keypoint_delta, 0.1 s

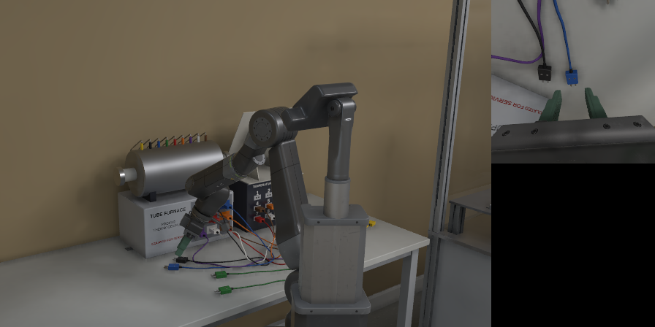R -201 711 1607, -50 87 0, -1 0 -100, 39. Base. Camera 781, 0 25 97, 100 -1 0

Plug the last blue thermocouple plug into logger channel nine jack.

R500504500499500500499500500 B500500500
